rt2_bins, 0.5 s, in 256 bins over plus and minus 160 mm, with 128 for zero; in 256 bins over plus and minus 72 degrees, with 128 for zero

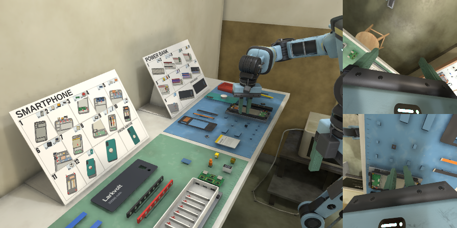R 404 -251 876, 0 0 -100, 99 13 0, 20. L 290 389 1041, 0 0 -100, -25 97 0, 110. Base. Camera 530 855 1418, 16 -87 -46, -98 -17 0

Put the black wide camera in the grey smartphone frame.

0 123 152 127 128 128 96 209 128 128 128 128 128 128 0 128 128 128
